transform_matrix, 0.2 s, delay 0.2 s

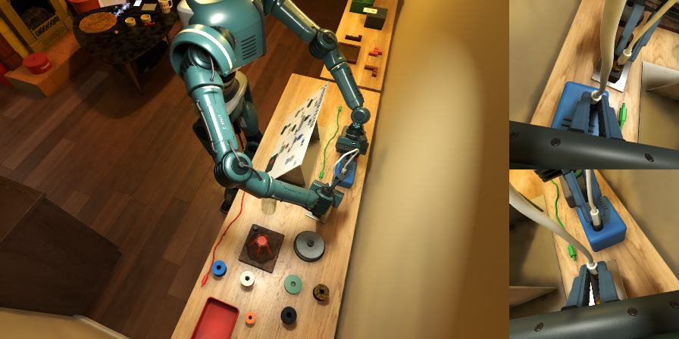R 507 -225 84, 12 71 -69, 98 -18 -1, 13. L 542 -124 85, 3 -67 -74, -100 -5 0, 13. Base. Camera 433 -781 996, -20 49 -85, 93 36 -1
right matrix: 0.133 0.983 0.124 0.507 0.675 -0.181 0.715 -0.225 0.725 -0.012 -0.688 0.084; gripper: 0.013
left matrix: 0.044 -0.998 0.033 0.542 -0.741 -0.055 -0.669 -0.124 0.670 0.005 -0.742 0.085; gripper: 0.013
base: 0.000 0.000 0.000

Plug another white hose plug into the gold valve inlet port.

right matrix: 0.134 0.983 0.123 0.508 0.675 -0.181 0.715 -0.226 0.725 -0.012 -0.688 0.084; gripper: 0.000
left matrix: 0.044 -0.998 0.034 0.542 -0.744 -0.055 -0.666 -0.124 0.667 0.004 -0.745 0.088; gripper: 0.006
